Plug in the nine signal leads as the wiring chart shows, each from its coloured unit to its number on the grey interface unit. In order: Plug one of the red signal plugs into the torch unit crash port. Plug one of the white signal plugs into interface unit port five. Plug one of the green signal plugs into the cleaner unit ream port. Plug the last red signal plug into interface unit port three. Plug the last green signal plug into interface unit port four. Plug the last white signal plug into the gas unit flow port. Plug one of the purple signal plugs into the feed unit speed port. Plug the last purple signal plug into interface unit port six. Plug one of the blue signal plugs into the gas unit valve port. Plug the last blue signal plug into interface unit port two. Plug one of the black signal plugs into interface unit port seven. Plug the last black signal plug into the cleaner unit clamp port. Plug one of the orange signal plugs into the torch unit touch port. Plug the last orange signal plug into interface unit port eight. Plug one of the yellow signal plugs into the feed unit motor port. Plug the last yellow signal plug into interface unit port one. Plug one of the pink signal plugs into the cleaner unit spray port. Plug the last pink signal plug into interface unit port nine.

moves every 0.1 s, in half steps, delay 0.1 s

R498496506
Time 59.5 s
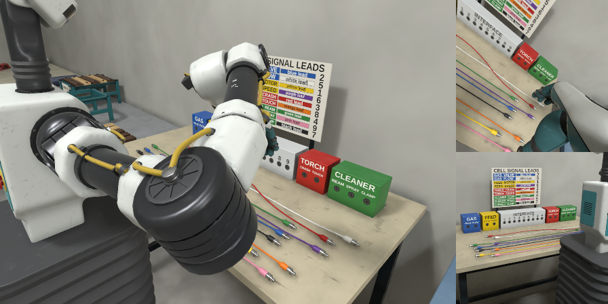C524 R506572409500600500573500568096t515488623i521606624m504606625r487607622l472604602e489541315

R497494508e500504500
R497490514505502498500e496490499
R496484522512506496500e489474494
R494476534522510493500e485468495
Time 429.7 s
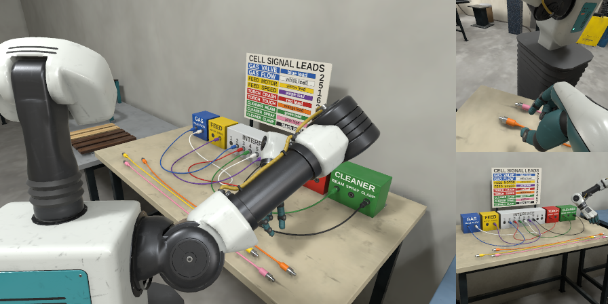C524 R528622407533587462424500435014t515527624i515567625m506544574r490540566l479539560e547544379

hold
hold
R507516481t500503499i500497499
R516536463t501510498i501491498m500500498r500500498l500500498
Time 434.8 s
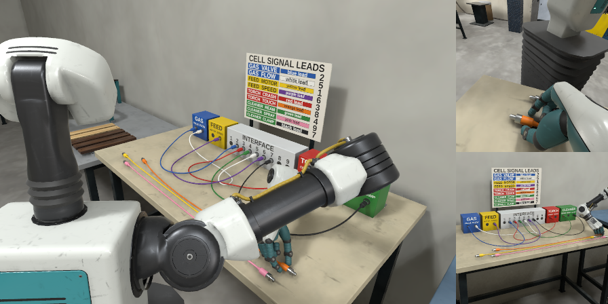C524 R533641396533587462424501435009t516530624i515564625m507543572r490540564l479540557e556558374

Rt499499500l500500501
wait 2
R498500499t499499501
hold
Rt498499501
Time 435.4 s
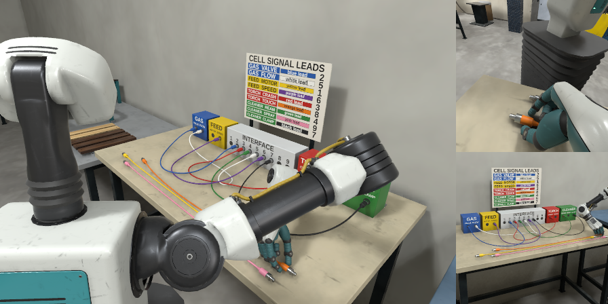C524 R532641396533587462424501435009t516530624i515564625m507543573r490540565l478540558e556558374

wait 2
Rt498505500i500496501m499501501r500500501l501500501
hold
Rt499506499i501495500
Rt499507499i501492499
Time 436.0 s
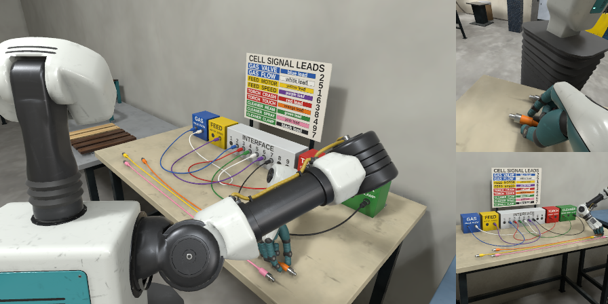C524 R532641396533587462424501435005t516533625i515562626m506544574r490540566l479539559e556558374

Rt500506498i501492498
Rt501515495i503483494m500500498r500500497l500500498
Rt502523490i504476489m500500497
Rt502525490i504475489r500500497l500500497
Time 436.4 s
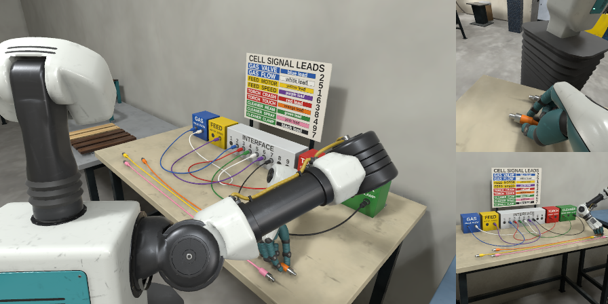C524 R532641396533587462424500435003t516534625i516559626m506544573r490540565l479540558e556558374

Rm500500497r500500497
R499500496i499476489m501500497r500500497l501501498
Rt503524490m501500497r500500497l501501498
R499500497
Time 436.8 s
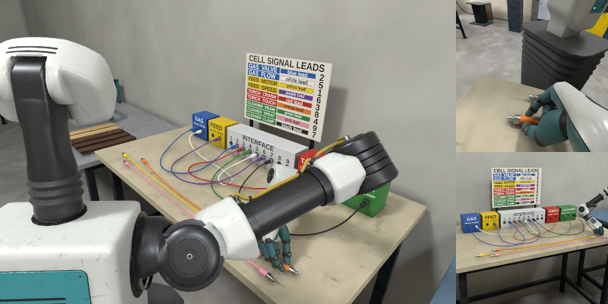C524 R533641396533587462424501435002t515535624i518559626m506544569r490540561l479540556e556558374

Rt504525490m500500497r500501497l500500498
R499498497
Rm500500497r500501497l500500498
R499496497
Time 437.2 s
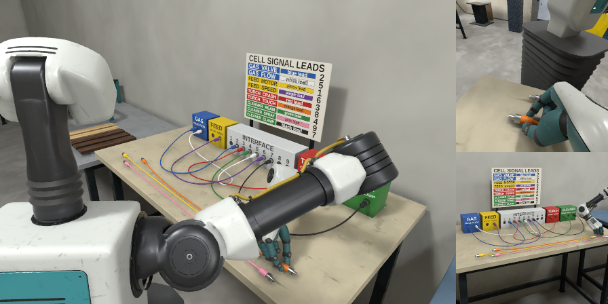C524 R533641396533587462424501435002t516535624i517559626m507544566r490541558l479540553e556558374

Rm500500497r500501498l500501498
Rt504521492i503479492m500501498
Rt503514495i501486495m500501498
Rt503512496i501489496r499501499l500501499
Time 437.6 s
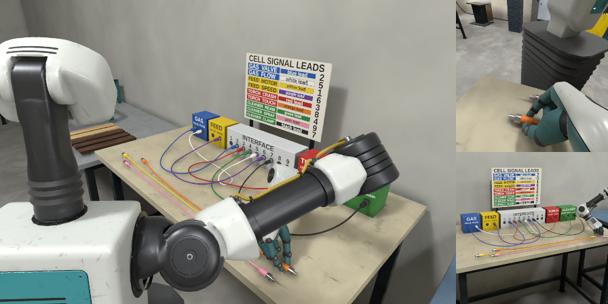C524 R533641396533587462424501435002t516535624i517559626m507545563r490542556l478541551e556558373

hold
Rr499501499
Rt500512497r500501500
R498496499
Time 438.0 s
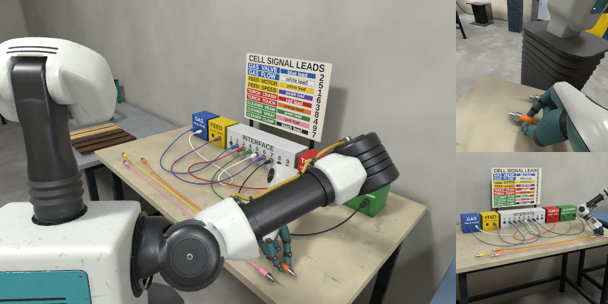C524 R533641396533587462424501435003t518535624i516560626m507545562r490543555l478542551e556558373

R498488499
R498478499
R499460497500498500500
R499442497500496500500
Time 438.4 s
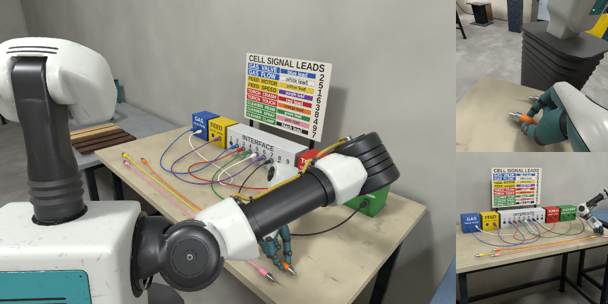C524 R533639396533587462424500435003t517535625i516560626m507545562r490543556l478542551e556558372

R502440501500478500500
R506450502498454499500t500513496i502487496
R509466505498438499500
R510478508498432499500t500512496
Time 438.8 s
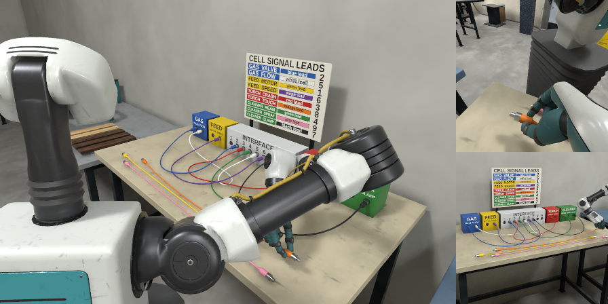C524 R534628397540587470440500420003t517535625i516560626m507545562r490543556l478542551e552549374

R511484506500432500500
R511484504500432500500
R514484503500432500500
R513484505501430498500
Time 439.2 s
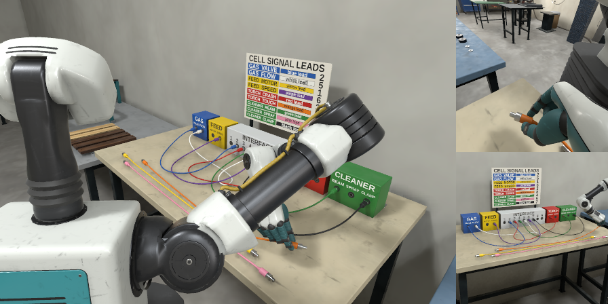C524 R537625400549587492484500401003t517535625i515560626m507545562r490543556l478542551e545539376

R513486505500430500500
R515484505500430500500
R513486505500438500500i502486495
R511486506501448498500t500515495i503483494
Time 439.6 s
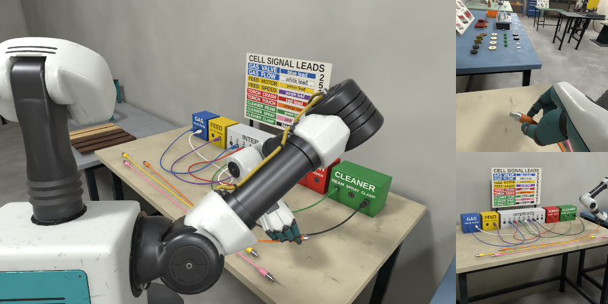C524 R541623402547587517533500406003t517535625i515560626m507545562r490543556l478542551e545536371

R505490504501468498500t500511496i502487495
Ri502487496
R498496499500498500500
Ri502488496
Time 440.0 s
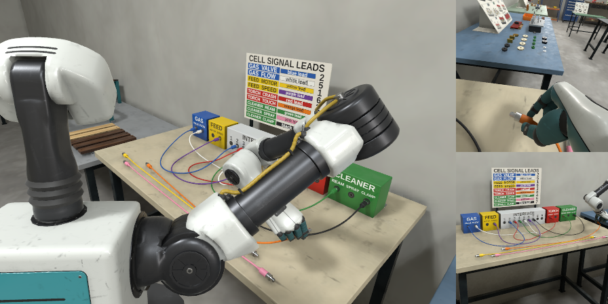C524 R542622403543586526551500414003t517535624i516560626m507545562r490543556l478542551e547536367

hold
B502498502
B509491512
B521480526
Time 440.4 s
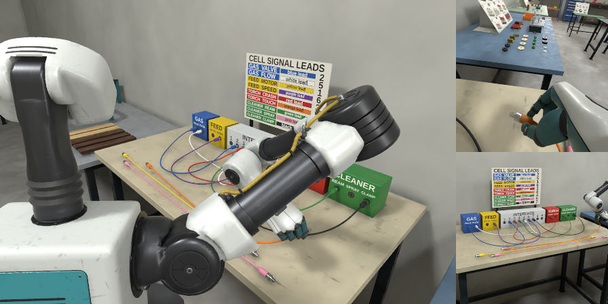C524 R542622404543586526551500414003t517535624i516559626m507545562r490543556l478542551e548537370

B531470539
B536465545
B536466545
B530472538
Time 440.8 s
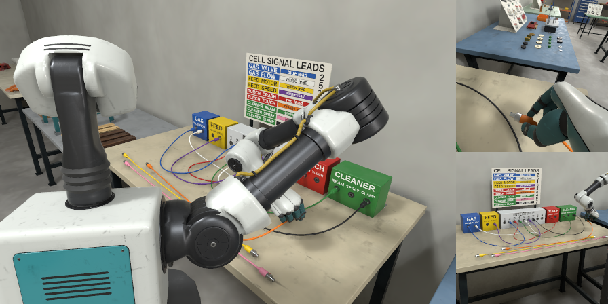C524 R545622430540587530561500421003t517535624i516559626m507545562r490543556l478542551e555537398

B519482525
hold
hold
hold
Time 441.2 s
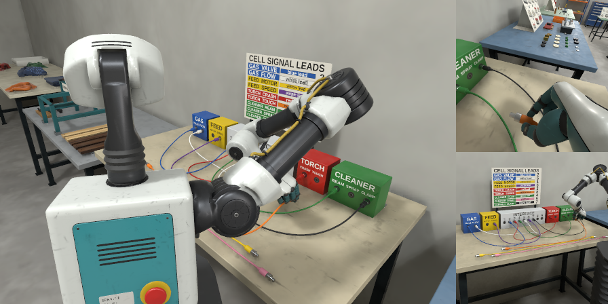C524 R544622443538587533565500424003t517535624i516559626m507545562r490543556l478542551e556536408

hold
hold
hold
Rt499512496
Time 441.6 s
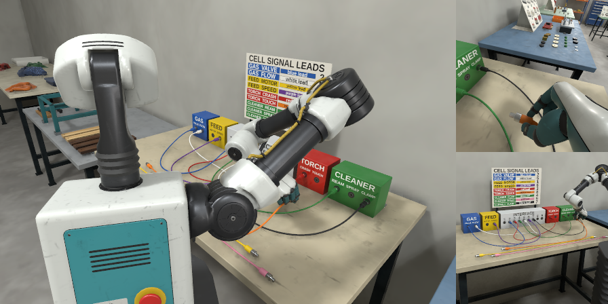C524 R544622442538587533565500424003t517535624i516559626m507545562r490543556l478542551e556537408

hold
hold
hold
hold
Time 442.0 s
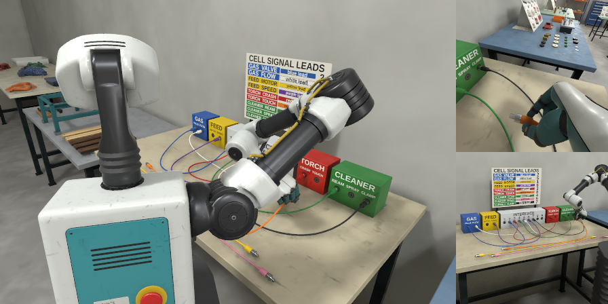C524 R544622442538586533565500424003t515535624i516560626m507545562r490543556l478542551e556537408

R513498528
R528496557500498500500
R543496581
R548496592500496500500t502514496i503485495
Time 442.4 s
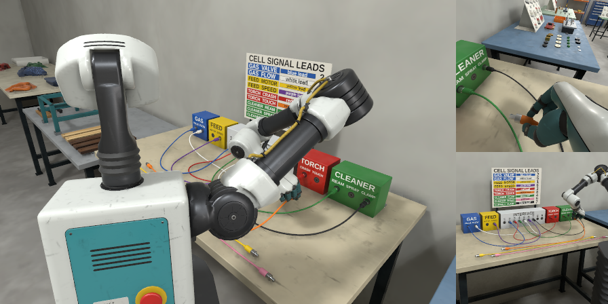C524 R548622450538587533566500425003t515535624i516560626m507545562r490543556l478542551e555537410

R552496598t502512497i502487496
R551500595t502514496i502485495
R546518578503502499500t502517494i502483493
R540538559503506499500t502519493i504481492
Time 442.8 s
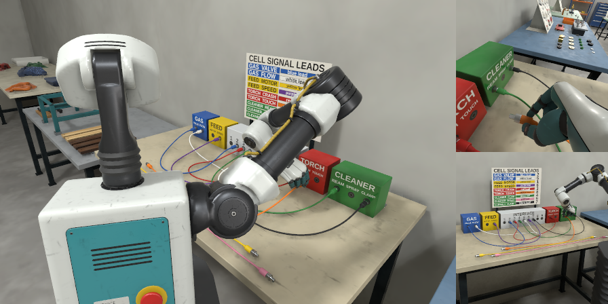C524 R559623469537587533566500425003t516535625i516559626m507545562r490543556l478542551e549537418

R536542541502508501500t502522491i504479491
R530532530t502524490i504477490
R518514515t503524490i503475489
R505502504501500498500t503522492i502478491
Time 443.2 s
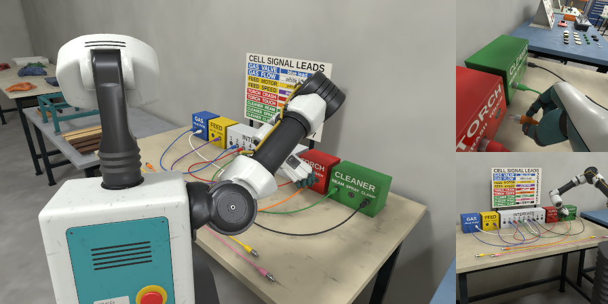C524 R566631478538587532563500423002t515536624i517559626m507545562r490543556l478542551e547542424

Rt503515495i502485495
R497496497t503511496i502488496
hold
hold
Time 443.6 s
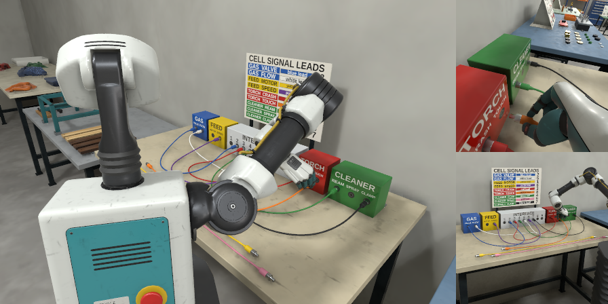C524 R566631478539586532563500423003t516535624i516559626m507545562r490543556l478542551e546542424

R506494502502498501500t501512496i502488496
R511492506
R512492509500498500500
R509496505
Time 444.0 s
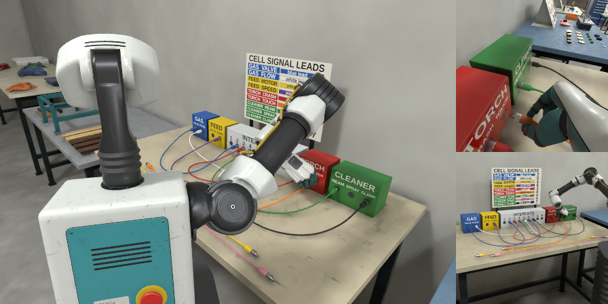C524 R568630479538586533564501423003t517535624i516559626m507545562r490543556l478542551e547542424

R505496504
hold
R502496501
R502496501
